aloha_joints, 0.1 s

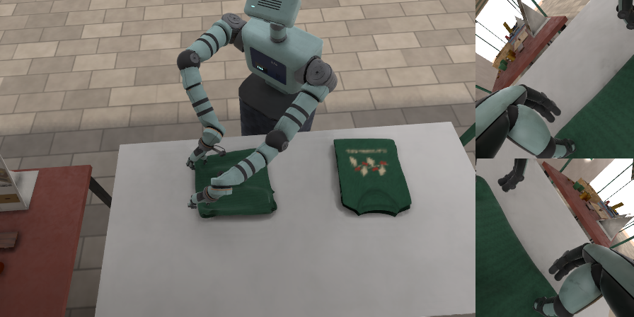R joints 113 20 -117 80 95 -74 139, 582 -14 56, 0 0 -100, 90 -44 0, 37, tips 13 14 104, 18 64 105, 4 64 105. L joints 73 13 -1 36 60 -80 -15, 710 119 58, 0 0 -100, -72 69 0, 37, tips 13 -14 104, 18 -64 105, 3 -64 105. Torso joints 214. Base. Camera 963 580 1284, -36 -34 -87, -64 77 -4
[1.269, 0.229, -0.017, 0.637, 1.054, -1.392, -0.259, 0.46, 0.013, -0.014, 0.104, 0.018, -0.064, 0.105, 0.003, -0.064, 0.105, 1.971, 0.351, -2.039, 1.388, 1.653, -1.297, 2.431, 0.46, 0.013, 0.014, 0.104, 0.018, 0.064, 0.105, 0.004, 0.064, 0.105, 0.214, 0.000, 0.000, 0.000]

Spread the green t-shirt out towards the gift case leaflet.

[1.245, 0.247, 0.001, 0.782, 1.087, -1.535, -0.150, 0.45, 0.012, -0.015, 0.105, 0.018, -0.064, 0.105, 0.003, -0.064, 0.105, 2.034, 0.374, -2.012, 1.433, 1.717, -1.341, 2.430, 0.43, 0.012, 0.016, 0.104, 0.018, 0.063, 0.105, 0.003, 0.063, 0.105, 0.214, 0.000, 0.000, 0.000]
